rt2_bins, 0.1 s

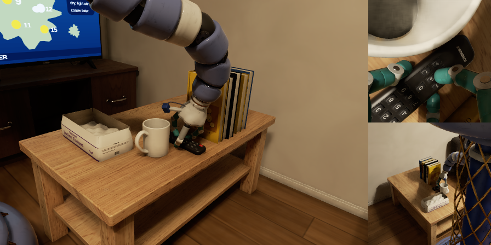R 678 -280 23, 1 44 -90, 88 43 22, 36, tips 0 -32 146, 13 8 141, -23 19 145. Camera 79 -783 401, 72 58 -38, 65 -76 5

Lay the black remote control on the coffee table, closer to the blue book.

0 128 128 131 128 128 128 219 128 128 128 128 128 128 127 127 128
